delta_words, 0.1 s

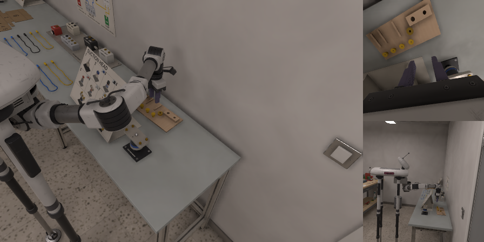R -54 749 883, 0 100 0, 59 0 -81, 38. Base. Camera 935, 7 71 70, 100 -10 0

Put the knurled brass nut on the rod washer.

R right 14 down 45 away 36 cw 1 B500500500
